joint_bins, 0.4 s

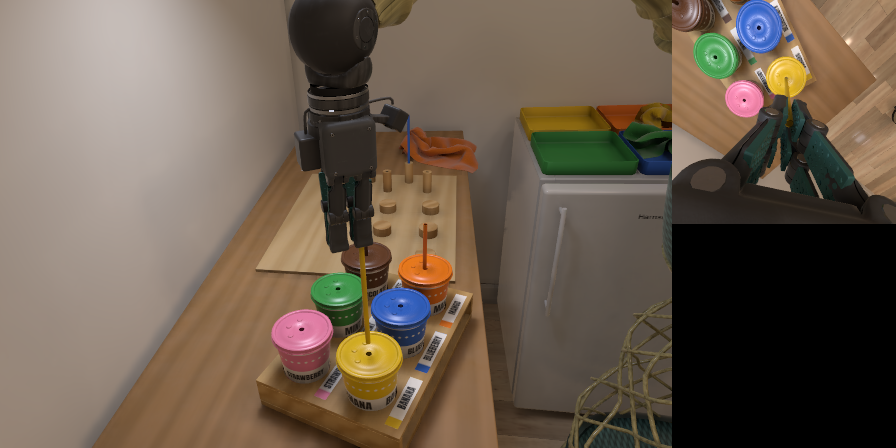R joints 133 -17 54 71 -30 -70 34, 677 355 1134, 0 0 -100, -47 88 0, 5. Torso joints 634. Camera 555 854 1438, 23 -84 -49, -97 -22 -8

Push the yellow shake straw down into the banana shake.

127 127 127 129 128 130 128 1 128
